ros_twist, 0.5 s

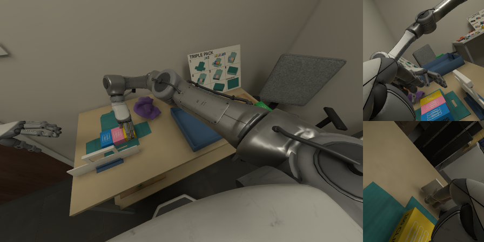R 594 107 53, -2 20 -98, -99 -11 0, 104, tips 8 -16 131, 26 122 131, 6 126 133, -11 47 60. L 547 400 152, -12 -50 -86, -10 86 -49, 104, tips 9 10 133, 25 -112 135, 6 -112 136, -11 -113 131. Base. Camera 127 -25 588, 59 -23 -78, -36 -93 0

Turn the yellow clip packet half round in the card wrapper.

right_twist: {linear: {x: 0.000, y: -0.001, z: -0.039}, angular: {x: 0.07, y: -0.01, z: 0.00}}
right_gripper: {position: 0.104}
right_thumb: {thumb_x: 0.000, thumb_y: 0.000, thumb_z: 0.000}
right_index: {index_x: 0.000, index_y: 0.000, index_z: 0.000}
right_middle: {middle_x: 0.000, middle_y: 0.000, middle_z: 0.000}
right_ring: {ring_x: 0.000, ring_y: 0.000, ring_z: 0.000}
left_twist: {linear: {x: 0.000, y: 0.001, z: 0.000}, angular: {x: 0.00, y: 0.00, z: 0.00}}
left_gripper: {position: 0.104}
left_thumb: {thumb_x: 0.000, thumb_y: 0.000, thumb_z: 0.000}
left_index: {index_x: 0.000, index_y: 0.000, index_z: 0.000}
left_middle: {middle_x: 0.000, middle_y: 0.000, middle_z: 0.000}
left_ring: {ring_x: 0.000, ring_y: 0.000, ring_z: 0.000}
cmd_vel: {linear: {x: 0.000, y: 0.000}, angular: {z: 0.000}}
